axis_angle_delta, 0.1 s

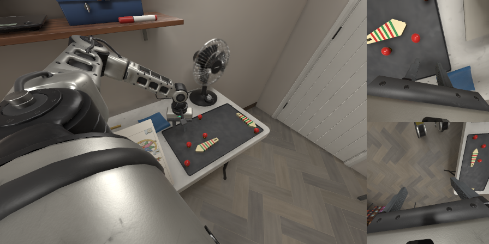R 385 -121 1200, 0 0 -100, 0 100 0, 110. L 366 396 835, 0 0 -100, -73 68 0, 40. Base. Head 49 46. Camera 93 60 1328, 46 52 -72, 75 -66 0

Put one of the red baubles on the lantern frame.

right position: 0.0 0.0 0.1
left position: 0.6 -3.8 -1.4; rotation: -0.38 -0.37 -0.85 0.8
base: 0.0 0.0 0.0
head: -0.1 0.0
